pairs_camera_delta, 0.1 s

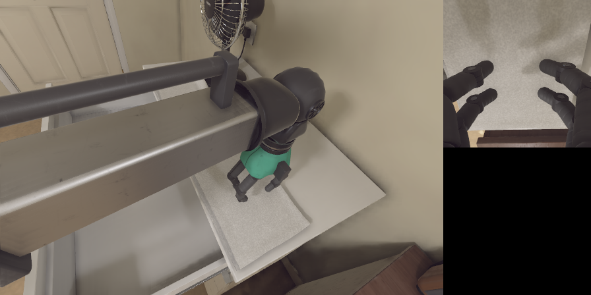R 72 88 458, -12 65 75, 90 -26 37, 50, tips 19 -33 147, 18 33 147, -18 33 146, -18 -33 146. Camera 602, 12 -65 -75

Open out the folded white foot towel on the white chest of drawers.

position x=-3 y=+15 z=+18 thumb thumb_x=+0 thumb_y=+0 thumb_z=+0 index index_x=+0 index_y=+0 index_z=+0 middle middle_x=+0 middle_y=+0 middle_z=+0 ring ring_x=+0 ring_y=+0 ring_z=+0
